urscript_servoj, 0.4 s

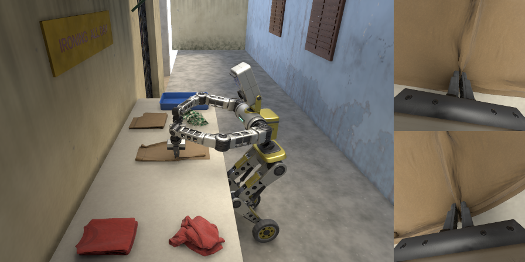R joints 100 26 -99 76 -74 77 -32, 531 -86 18, 3 21 -98, 99 -17 0, 10. L joints 93 22 -89 60 -79 88 -61, 564 106 18, -3 -20 -98, -98 17 -1, 5. Torso joints 232. Base. Camera 703 1547 923, -16 -88 -45, -98 19 -1
servoj([1.7395, 0.4541, -1.7240, 1.3318, -1.2902, 1.3508, -0.5520]) # right
rq_move(231) # right
servoj([1.6270, 0.3762, -1.5472, 1.0522, -1.3717, 1.5286, -1.0665]) # left
rq_move(243) # left
set_torso([0.232])
set_base([0.000, 0.000, 0.0000])

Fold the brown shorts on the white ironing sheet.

servoj([1.7332, 0.4471, -1.7268, 1.3198, -1.2882, 1.3561, -0.5559]) # right
rq_move(245) # right
servoj([1.6213, 0.3753, -1.5492, 1.0501, -1.3731, 1.5253, -1.0680]) # left
rq_move(241) # left
set_base([0.000, 0.000, -0.0005])
